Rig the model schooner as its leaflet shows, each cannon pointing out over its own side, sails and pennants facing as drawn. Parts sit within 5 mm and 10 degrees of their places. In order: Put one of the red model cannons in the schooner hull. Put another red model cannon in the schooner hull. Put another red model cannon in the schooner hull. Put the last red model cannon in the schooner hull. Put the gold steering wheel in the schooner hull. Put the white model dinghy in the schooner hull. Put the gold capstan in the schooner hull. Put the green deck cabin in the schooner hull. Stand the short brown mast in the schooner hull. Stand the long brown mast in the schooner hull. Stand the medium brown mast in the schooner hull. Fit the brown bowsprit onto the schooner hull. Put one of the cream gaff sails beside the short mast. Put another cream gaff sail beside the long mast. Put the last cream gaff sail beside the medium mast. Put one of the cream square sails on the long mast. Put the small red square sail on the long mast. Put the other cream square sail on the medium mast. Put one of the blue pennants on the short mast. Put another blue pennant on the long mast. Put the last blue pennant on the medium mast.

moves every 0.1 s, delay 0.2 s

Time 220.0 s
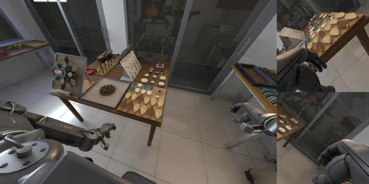C544 R601586302512594532533466588027t512520605i520559606m506559606r492534555l482533550e625548202 L455653312503600509465509407039t513486604i520436605m506435605r492466555l482467550e385566289

B500494500
hold
B500497503
B501494509
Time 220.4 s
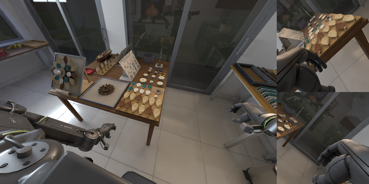C544 R601586302512594532533466588027t512520605i520559606m506559606r492534555l482533550e625548202 L455653312503600509465509407039t513486604i520436605m506435605r492466555l482467550e385566289

B501488516
B501482522
B501477528
B502472534
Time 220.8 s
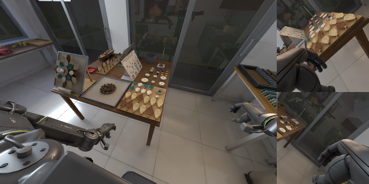C544 R601586302513594532533466588027t512520605i520559606m506559606r492534555l482533550e626548200 L456654312503600508465509407039t513486604i520436605m506435605r492466555l482467550e386566290

B503467541
B503463547
B503459552
B504454557
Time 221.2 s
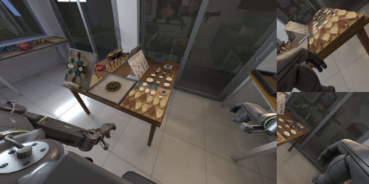C544 R601586303512594532533466588027t512520605i520559606m506559606r492534555l482533550e626548202 L455653312503600509465509407039t513486604i520436605m506435605r492466555l482467550e386566290

B505450562
B506447566
B506444570
B506441574
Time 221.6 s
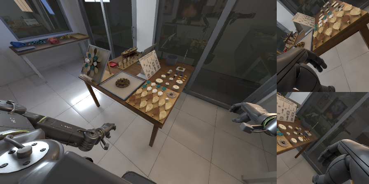C544 R601586303512594532533466588027t512520605i520559606m506559606r492534555l482533550e623548200 L455653313503600509465509407039t513486604i520436605m506435605r492466555l482467550e385566293

B507439577
B507437579
B507435581
B508434582
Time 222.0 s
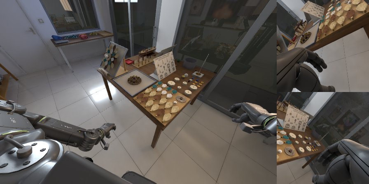C544 R601586303512594532533466588027t512520605i520559606m506559606r492534555l482533550e622548199 L455653313503600509465509407039t513486604i520436605m506435605r492466555l482467550e385566294

B508434583
B508433584
B508433584
B508434583
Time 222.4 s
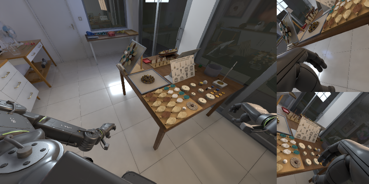C544 R601586303512594532533466588027t512520605i520559606m506559606r492534555l482533550e626548202 L455653313503600509465509407039t513486604i520436605m506435605r492466555l482467550e385566290

B507435581
B507436580
B507438578
B507441575
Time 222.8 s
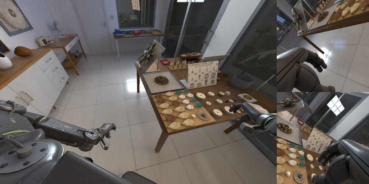C544 R601586303512594532533466588027t512520605i520559606m506559606r492534555l482533550e625548202 L455653313503600509465509407039t513486604i520436605m506435605r492466555l482467550e385566290

B506443571
B505446567
B505449563
B505453559
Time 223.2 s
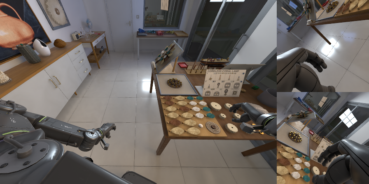C544 R601586303512594532533466588027t512520605i520559606m506559606r492534555l482533550e625548202 L455653313503600509465509407039t513486604i520436605m506435605r492466555l482467550e385566290

B504457554
B503461549
B503465543
B502470537
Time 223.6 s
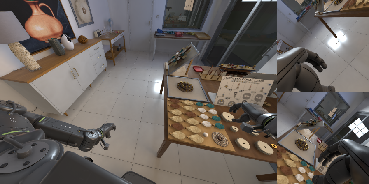C544 R601586303512594532533466588027t512520605i520559606m506559606r492534555l482533550e623548200 L455653312503600509465509407039t513486604i520436605m506435605r492466555l482467550e384566292

B501476531
B501481525
B501485518
B501490511
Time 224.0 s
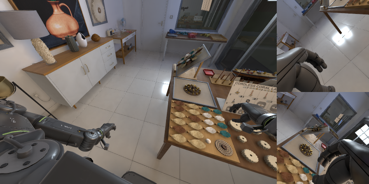C544 R601586303512594532533466588027t512520605i520559606m506559606r492534555l482533550e624548201 L455653312503600509465509407039t513486604i520436605m506435605r492466555l482467550e384566291

B500496505
B500497501
B500492500
B500484500
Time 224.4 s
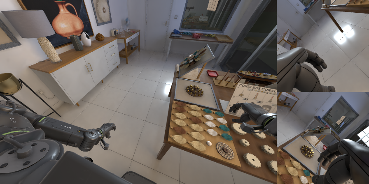C544 R601586302512594532533466588027t512520605i520559606m506559606r492534555l482533550e625548202 L455653312503600509465509407039t513486604i520436605m506435605r492466555l482467550e385566289

B500477500
B501471499
B501465499
B501459500
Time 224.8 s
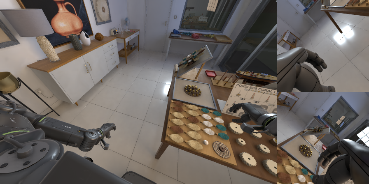C544 R601585302513594532533466588027t512520605i520559606m506559606r492534555l482533550e627548201 L456654312503600508465509407039t513486604i520436605m506435605r492466555l482467550e387566289

B501454500
B501449500
B501445500
B501441500
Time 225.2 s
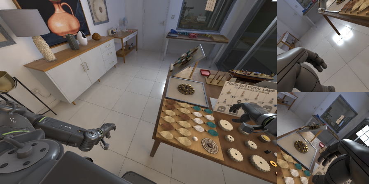C544 R601586302513594532533466588027t512520605i520559606m506559606r492534555l482533550e623548202 L455654312503600508465509407039t513486604i520436605m506435605r492466555l482467550e383566290

B501438500
B501435500
B501433500
B501432500
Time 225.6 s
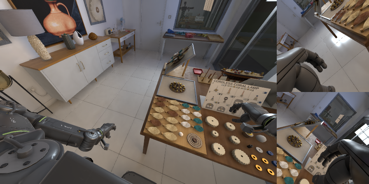C544 R601586302512594532533466588027t512520605i520559606m506559606r492534555l482533550e622548203 L455653312503600509465509407039t513486604i520436605m506435605r492466555l482467550e382566290

B501432500
B501433500
B501434499
B501435499
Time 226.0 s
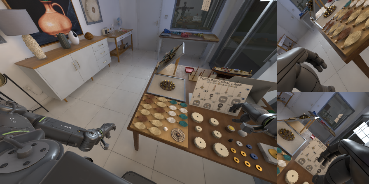C544 R601586302512594532533466588027t512520605i520559606m506559606r492534555l482533550e625548202 L455653312503600509465509407039t513486604i520436605m506435605r492466555l482467550e385566289

B501437500
B501441500
B501444500
B501448500
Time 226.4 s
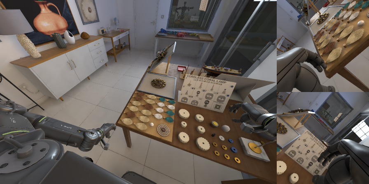C544 R601586302512594532533466588027t512520605i520559606m506559606r492534555l482533550e625548202 L455653312503600509465509407039t513486604i520436605m506435605r492466555l482467550e385566289

B501453500
B501459500
B501465500
B500471500
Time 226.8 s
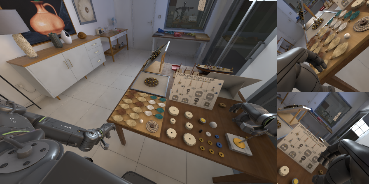C544 R601586302512594532533466588027t512520605i520559606m506559606r492534555l482533550e623548203 L455653312503600509465509407039t513486604i520436605m506435605r492466555l482467550e382566290

B500477500
B500483500
B500490500
hold
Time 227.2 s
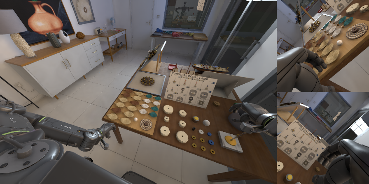C544 R601586303512594532533466588027t512520605i520559606m506559606r492534555l482533550e624548202 L455653312503600509465509407039t513486604i520436605m506435605r492466555l482467550e384566290

hold
L507496505500504500500
L519491511500508500500
L532483519500514501500
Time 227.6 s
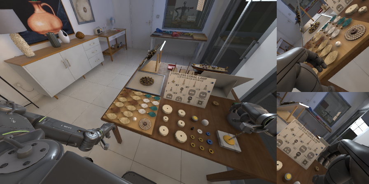C544 R601586302512594532533466588027t512520605i520559606m506559606r492534555l482533550e625548202 L455653312503600509465509407039t513486604i520436605m506435605r492466555l482467550e385566289

L539476525499518501500
L539468531499521501500
L537463535499522501500
L534460537499523501500
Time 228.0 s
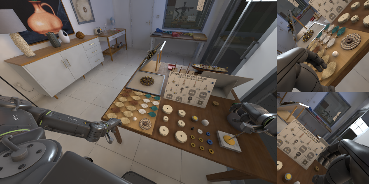C544 R601586302512594532533466588027t512520605i520559606m506559606r492534555l482533550e625548202 L466648319503600507450508414039t513486604i520436605m506435605r492466555l482467550e388566293

L533460537499523501500e514482522
L536462536499523500500
L538467533500521500500
L535475526500517500500
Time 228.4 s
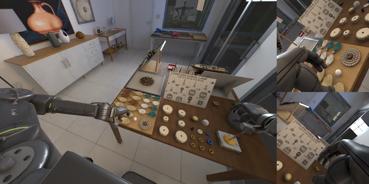C544 R601586302512594532533466588027t512520605i520559606m506559606r492534555l482533550e626548201 L478635332502600505429505430039t513486604i520436605m506435605r492466555l482467550e392562299

L528482519500513500500
L517489510500508500500
hold
L502498500
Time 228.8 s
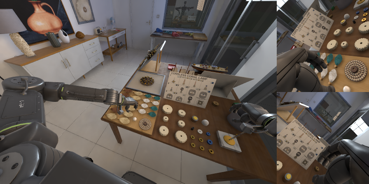C544 R601586302512594532533466588027t512520605i520559606m506559606r492534555l482533550e625548201 L489627341503600504416504446039t513486604i520436605m506435605r492466555l482467550e399557308

hold
hold
hold
B502498497
B506495490
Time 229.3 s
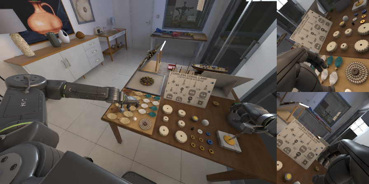C544 R601586302512594532533466588027t512520605i520559606m506559606r492534555l482533550e625548201 L490626341503600504415505447039t513486604i520436605m506435605r492466555l482467550e401556310

B513492479
B520488467
B526483457
B531479448
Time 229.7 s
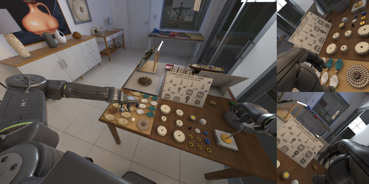C544 R601585303513594532533466588027t512520605i520559606m506559606r492534555l482533550e627548202 L491626342504600504415505447039t513486604i520436605m506435605r492466555l482467550e403556311

B536475439
B540472433
B542470428
B544469424
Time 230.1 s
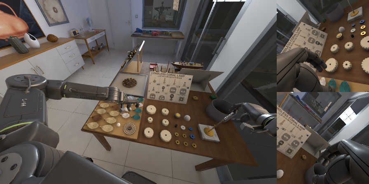C544 R601586302512594532533466588027t512520605i520559606m506559606r492534555l482533550e628548199 L491626342503600504415505447039t513486604i520436605m506435605r492466555l482467550e407556314

B545468422
B545468423
B544469425
B542470428
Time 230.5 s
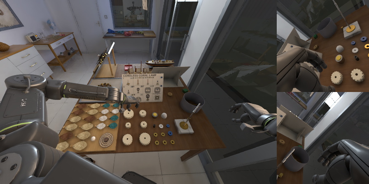C544 R601586302512594532533466588027t512520605i520559606m506559606r492534555l482533550e628548199 L490626341503600504415505447039t513486604i520436605m506435605r492466555l482467550e407556314

B539472433
B535476440
B530480449
B525483458
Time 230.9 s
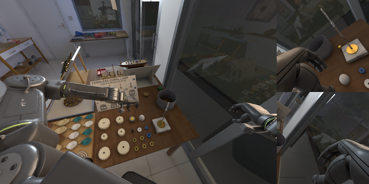C544 R601586302512594532533466588027t512520605i520559606m506559606r492534555l482533550e625549200 L490626341503600504415504447039t513486604i520436605m506435605r492466555l482467550e401556309

B519487468
B513492479
B506497491
hold
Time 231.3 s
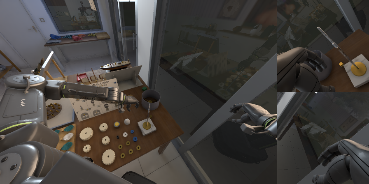C544 R600586302512594532533466588027t512520605i520559606m506559606r492534555l482533550e624549200 L490626341503600504415504447039t513486604i520436605m506435605r492466555l482467550e400556309

hold
hold
hold
hold
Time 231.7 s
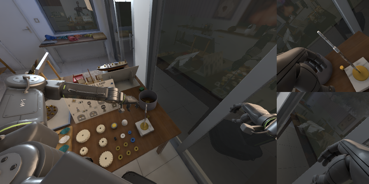C544 R600586302512594532533466588027t512520605i520559606m506559606r492534555l482533550e625549201 L490626341503600504415505447039t513486604i520436605m506435605r492466555l482467550e401556309

hold
hold
hold
R499500499 L499500499
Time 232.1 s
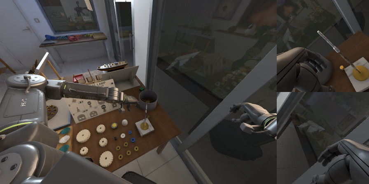C544 R601586302512594532533466588027t512520605i520559606m506559606r492534555l482533550e625548201 L490626341503600504415504447039t513486604i520436605m506435605r492466555l482467550e401556310

R500504499e500503501 L500504499e501504501
R500510499e500509501 L500509499e501510501
R500516499e500516501 L500516499e500517500
R499522499e500522501 L499522499e501522501
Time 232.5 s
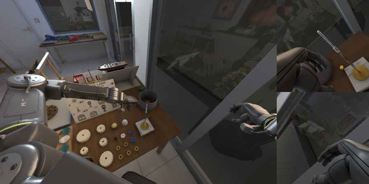C544 R601586302512594532533466588027t512520605i520559606m506559606r492534555l482533550e625548201 L490626341503600504415505447039t513486604i520436605m506435605r492466555l482467550e402556310

R499527499e500526502 L499528499e501527501
R499533499e500529502 L499533499e502530502
R499533499e500529502 L500533499e502531501
R500528499e500528501 L500528499e501529501
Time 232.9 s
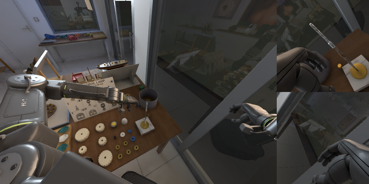C544 R601587302512594532533466588027t512520605i520559606m506559606r492534555l482533550e625548201 L490627341503600504415505447039t513486604i520436605m506435605r492466555l482467550e401556310

R500527499e500527501 L500527499e501528500
R500525499e500525501 L499525499e501526500
R499523499e500523501 L499523499e501524500
R499522499e500523501 L499523499e501524501
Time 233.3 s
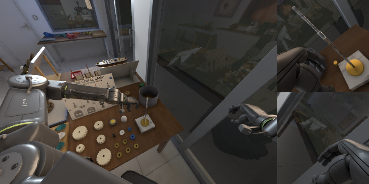C544 R601588302512594532533466588027t512520605i520559606m506559606r492534555l482533550e625549201 L490628341503600504415505447039t513486604i520436605m506435605r492466555l482467550e402557310

R499524499e500525501 L499525499e501526501
R499528499e500528501 L500528499e501528501
R500528499e500529501 L500528500e501529501
R500528499e500529501 L500528500e501529501
